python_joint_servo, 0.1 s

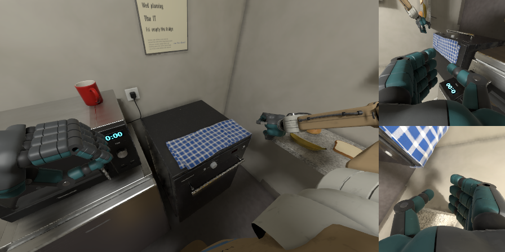R joints -43 97 96 17 -26 107, 372 -794 83, 54 -51 -67, 45 -49 74, 40, tips 0 -34 180, 43 31 184, 14 31 184, -14 31 184, -43 31 184. L joints 32 34 132 94 -90 -12, 391 47 340, 8 -85 -52, -10 51 -86, 26, tips 0 27 180, 43 -24 183, 14 -24 183, -14 -24 183, -43 -24 183. Torso joints 545. Head -31 39. Camera 92 -49 604, 66 -40 -63, -52 -85 0
right.servo_j([-0.755, 1.688, 1.676, 0.302, -0.456, 1.874])
right.gripper.move(0.040)
right.move_thumb(0.000, -0.034, 0.180)
right.move_index(0.043, 0.031, 0.184)
right.move_middle(0.014, 0.031, 0.184)
right.move_ring(-0.014, 0.031, 0.184)
right.move_little(-0.043, 0.031, 0.184)
left.servo_j([0.563, 0.597, 2.301, 1.640, -1.578, -0.214])
left.gripper.move(0.026)
left.move_thumb(0.000, 0.027, 0.180)
left.move_index(0.043, -0.024, 0.183)
left.move_middle(0.014, -0.024, 0.183)
left.move_ring(-0.014, -0.024, 0.183)
left.move_little(-0.043, -0.024, 0.183)
torso.move(0.545)
head.move(-0.549, 0.681)

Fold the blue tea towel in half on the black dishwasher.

right.servo_j([-0.836, 1.797, 1.689, 0.262, -0.426, 2.037])
right.move_thumb(0.000, -0.035, 0.181)
right.move_index(0.043, 0.031, 0.183)
right.move_middle(0.014, 0.032, 0.183)
right.move_ring(-0.014, 0.032, 0.183)
right.move_little(-0.043, 0.031, 0.183)
left.servo_j([0.564, 0.596, 2.302, 1.639, -1.579, -0.211])
left.move_thumb(0.000, 0.028, 0.180)
left.move_middle(0.014, -0.025, 0.183)
left.move_ring(-0.014, -0.025, 0.183)
head.move(-0.548, 0.681)
